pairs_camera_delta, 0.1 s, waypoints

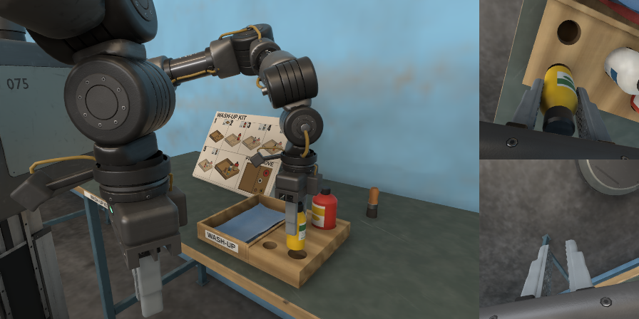R -99 147 316, 1 96 27, -51 -22 83, 18. L 116 134 602, 1 96 27, 54 -24 81, 36. Base. Camera 401, -2 -96 -27

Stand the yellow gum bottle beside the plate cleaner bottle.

R: position x=-1 y=+0 z=+0 rotation rx=-0.1 ry=+0.5 rz=+0.1 | L: position x=+4 y=+11 z=+3 rotation rx=-0.2 ry=+0.1 rz=-0.2 grip=-6 | base forward=+0 left=+0 turn_left=+0.0
